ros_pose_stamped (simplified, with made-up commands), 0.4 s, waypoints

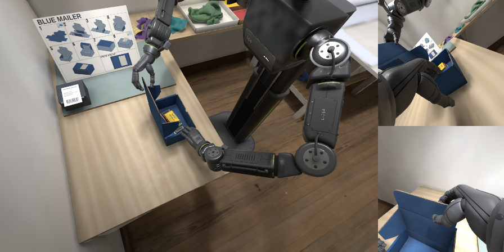R 575 -50 1049, 5 62 -78, 100 2 7, 25, tips 13 22 104, 18 59 105, 3 61 105, -10 60 102, -23 62 91. L 451 140 857, 4 -36 -93, -9 93 -37, 67, tips 12 0 105, 17 -79 105, 3 -80 104, -10 -79 102, -23 -80 90. Base. Camera 673 421 1597, -28 -40 -87, -90 42 9
right_pose: {position: {x: 0.5750, y: -0.0505, z: 1.0492}, orientation: {x: -0.652, y: -0.684, z: -0.253, w: 0.209}}
right_gripper: {position: 0.0254}
right_thumb: {thumb_x: 0.0130, thumb_y: 0.0216, thumb_z: 0.1040}
right_index: {index_x: 0.0178, index_y: 0.0585, index_z: 0.1055}
right_middle: {middle_x: 0.0034, middle_y: 0.0608, middle_z: 0.1053}
right_ring: {ring_x: -0.0102, ring_y: 0.0599, ring_z: 0.1022}
right_little: {little_x: -0.0231, little_y: 0.0616, little_z: 0.0914}
left_pose: {position: {x: 0.4507, y: 0.1397, z: 0.8569}, orientation: {x: -0.049, y: 0.981, z: -0.187, w: 0.014}}
left_gripper: {position: 0.0668}
left_thumb: {thumb_x: 0.0125, thumb_y: 0.0001, thumb_z: 0.1048}
left_index: {index_x: 0.0174, index_y: -0.0787, index_z: 0.1051}
left_middle: {middle_x: 0.0034, middle_y: -0.0799, middle_z: 0.1044}
left_ring: {ring_x: -0.0105, ring_y: -0.0787, ring_z: 0.1022}
left_little: {little_x: -0.0234, little_y: -0.0802, little_z: 0.0897}
base: {forward: 0.0000, left: 0.0000, turn_left: 0.000}

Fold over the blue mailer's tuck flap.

right_pose: {position: {x: 0.5757, y: -0.0509, z: 1.0473}, orientation: {x: -0.652, y: -0.683, z: -0.253, w: 0.209}}
right_gripper: {position: 0.0160}
right_thumb: {thumb_x: 0.0126, thumb_y: 0.0256, thumb_z: 0.1040}
right_index: {index_x: 0.0178, index_y: 0.0533, index_z: 0.1053}
right_middle: {middle_x: 0.0034, middle_y: 0.0552, middle_z: 0.1052}
right_ring: {ring_x: -0.0102, ring_y: 0.0548, ring_z: 0.1022}
right_little: {little_x: -0.0231, little_y: 0.0565, little_z: 0.0914}
left_pose: {position: {x: 0.4500, y: 0.1392, z: 0.8495}, orientation: {x: -0.052, y: 0.983, z: -0.175, w: 0.011}}
left_gripper: {position: 0.0643}
left_thumb: {thumb_x: 0.0125, thumb_y: 0.0000, thumb_z: 0.1049}
left_index: {index_x: 0.0179, index_y: -0.0782, index_z: 0.1055}
left_middle: {middle_x: 0.0034, middle_y: -0.0738, middle_z: 0.1075}
left_ring: {ring_x: -0.0104, ring_y: -0.0787, ring_z: 0.1022}
left_little: {little_x: -0.0234, little_y: -0.0804, little_z: 0.0898}
base: {forward: -0.0004, left: 0.0001, turn_left: -0.001}
